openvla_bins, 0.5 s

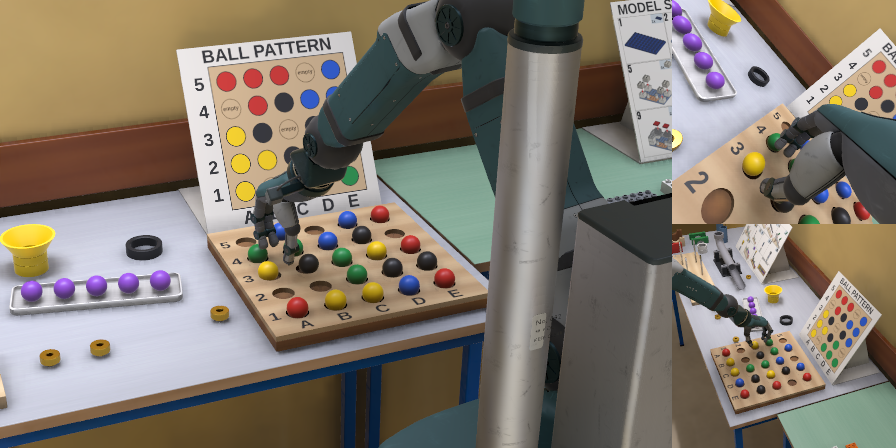R -83 33 1608, -3 89 46, -55 -40 74, 41, tips 15 19 124, 24 74 126, 6 74 125. Base. Camera 1570, 1 -90 -44

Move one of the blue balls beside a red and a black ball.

175 102 177 127 153 141 106 128 129 128 128 128 128 128 128 128 128 128 128
